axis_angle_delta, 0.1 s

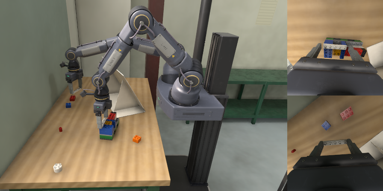R 684 -93 917, 0 0 -100, -38 -92 0, 79. L 479 218 887, 0 0 -100, -17 -98 0, 91. Base. Camera 347 1070 1439, -7 -90 -43, -100 6 4

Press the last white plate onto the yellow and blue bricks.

right position: 0.0 0.0 0.0; gripper: 6.9
left position: 0.0 0.0 1.5
base: 0.0 0.0 0.0
